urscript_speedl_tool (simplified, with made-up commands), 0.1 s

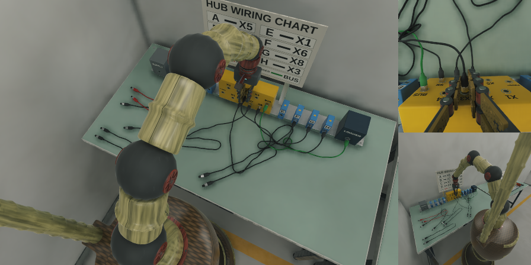R 107 939 633, -1 100 -2, -90 0 44, 14. Base. Camera 1923, -8 89 45, 100 9 0

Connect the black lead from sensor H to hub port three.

speedl(in_tool([-0.025, 0.003, 0.000, 0.00, 0.00, 0.00]), a=5)
rq_move(241)
set_base([0.000, 0.000, 0.00])
